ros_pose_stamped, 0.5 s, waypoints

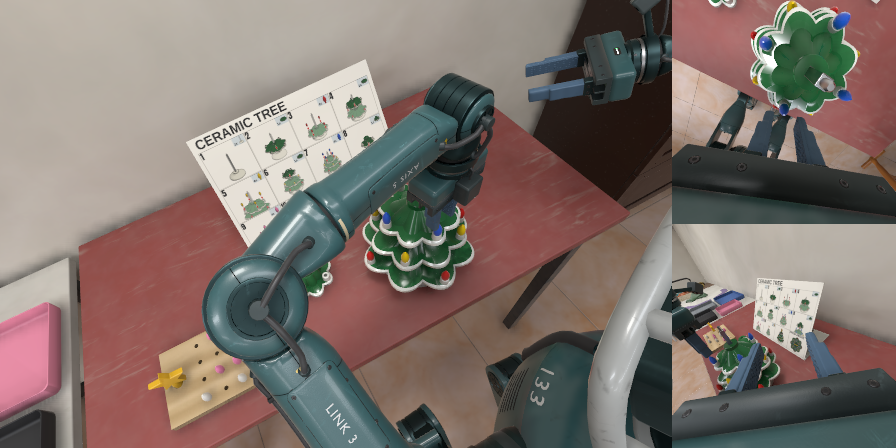R 484 -246 1111, 59 76 -26, 79 -61 0, 56. L 383 0 1031, -1 0 -100, 27 -96 0, 28. Base. Camera 128 231 1518, 56 -13 -82, -43 -89 -15
right_pose: {position: {x: 0.4837, y: -0.2458, z: 1.1114}, orientation: {x: -0.711, y: -0.350, z: -0.548, w: 0.268}}
right_gripper: {position: 0.0557}
left_pose: {position: {x: 0.3833, y: -0.0001, z: 1.0313}, orientation: {x: -0.991, y: -0.135, z: 0.002, w: 0.002}}
left_gripper: {position: 0.0278}
base: {forward: 0.0000, left: 0.0000, turn_left: 0.000}

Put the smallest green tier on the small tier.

right_pose: {position: {x: 0.4837, y: -0.2463, z: 1.1114}, orientation: {x: -0.711, y: -0.351, z: -0.548, w: 0.268}}
left_pose: {position: {x: 0.4048, y: 0.0672, z: 1.0513}, orientation: {x: -0.991, y: -0.100, z: -0.086, w: 0.007}}
base: {forward: 0.0007, left: 0.0003, turn_left: 0.001}
